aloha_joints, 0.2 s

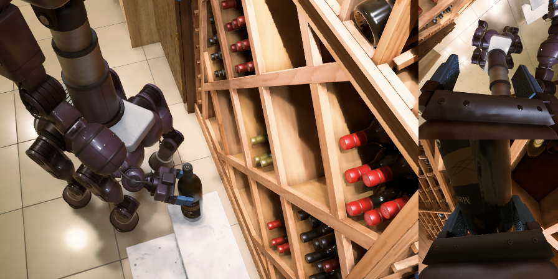R joints 5 -1 7 52 -65 31 51, 539 -194 709, 88 39 -28, -40 92 1, 73. L joints 139 37 -147 139 110 -20 83, 362 142 1163, 0 0 -100, 0 -100 0, 94. Torso joints 357. Camera 886 -722 1849, -27 51 -81, 89 45 -1
[2.434, 0.649, -2.559, 2.421, 1.923, -0.344, 1.448, 1.00, 0.091, -0.018, 0.126, 0.902, -1.130, 0.535, 0.890, 0.78, 0.357]

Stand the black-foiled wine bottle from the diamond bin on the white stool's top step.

[2.436, 0.650, -2.560, 2.424, 1.922, -0.343, 1.449, 1.00, 0.158, -0.043, 0.229, 0.743, -1.080, 0.602, 0.750, 0.67, 0.357]
